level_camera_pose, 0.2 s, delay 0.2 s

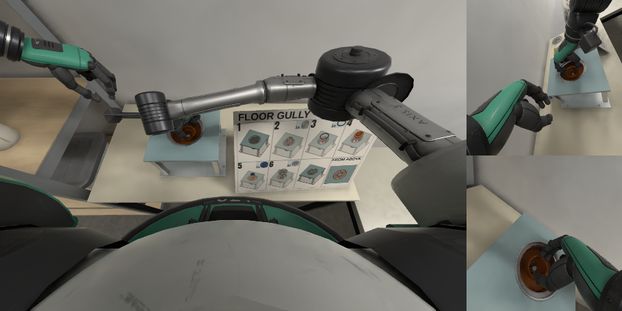R -154 415 294, 0 100 0, 1 0 100, 35, tips 15 22 124, 24 72 125, 6 71 125, -10 40 66, -21 39 60. L -341 298 319, 0 100 0, -87 0 -49, 18, tips 15 -30 125, 24 -63 125, 7 -63 126, -10 -40 66, -22 -39 59. Base. Head 0 62. Camera 572, 0 90 43, 100 0 0
R461604323500600500501500600035t500500500i500500500m500500500r500500500l500500500 L415575330500600500413500451018t500500500i500500500m500500500r500500500l500500500 B500500500 E500500

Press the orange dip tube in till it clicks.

R461605323500600500501500600035t500500501m500500501r500500499l501500500 Li500499500 E500499
